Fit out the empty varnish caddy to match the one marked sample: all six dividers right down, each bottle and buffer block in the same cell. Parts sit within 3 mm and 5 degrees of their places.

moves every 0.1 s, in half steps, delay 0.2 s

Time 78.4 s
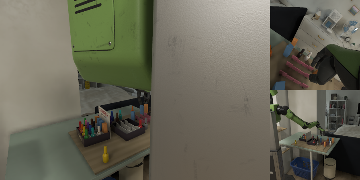C513 R516583505504600499581497558023t515528624i524565626m506565625r490540566e529529425

R498554500e498546498
R498546500e498544500
R498540500e500542500
R500542500e500542500
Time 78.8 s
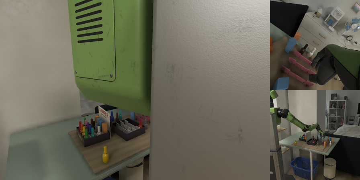C513 R516595505504600499581497558023t515528624i524565626m506565625r490540566e529539424

R500538500e502542500
R500526500e502534502
hold
hold
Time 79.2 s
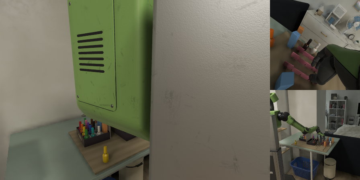C513 R516603505504600499581497558023t515528624i524565626m506565625r490540566e529548425

hold
hold
hold
R500516498498498500500t500504500i500497499m500497500
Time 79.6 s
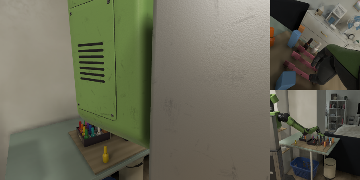C513 R516602505505600499581497558023t515528624i524565626m506565625r490540566e529548425

R500530498498498502500t500503500m500499500
R500534498500498502500i500497500m500498500
R500532500500498502500t500501500i500499500
R500528500500498502500t501505499i499497500m500497499r500500498
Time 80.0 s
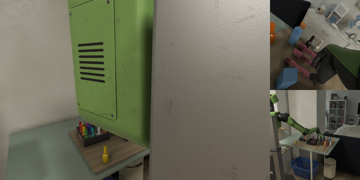C513 R516608504503600498580498559018t515530624i524562625m506564625r490540566e528549424

R500522500500500502500t500503500i500496500m500496500r500501500
R500514500500500502500t500503500i500496500m500496500r500500501
R500508500t499502501i500496500m500497501r500500501
Rt500503500i500495500m500496500
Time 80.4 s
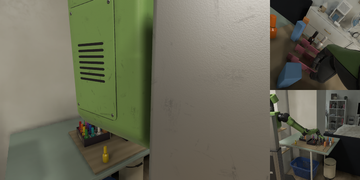C513 R516613504502600497580500560011t515534624i524559625m506560625r490540566e527550424

Rt500503500m500496500
Rt500504500i500495500m500495500
Rt500504500i500495500m500495500
Rt500504500m500495500
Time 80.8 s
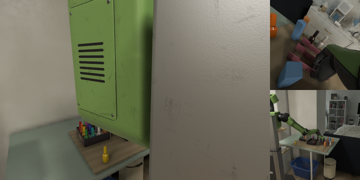C513 R516613504501600498580500560003t515537624i524554626m506555625r490540566e527550424

Rt500502499i500498499m500500499
Rt501507497i499497498m500499498r500500498
Rt501512495i498496497m500497497r500500497
Rt501511496i498495498
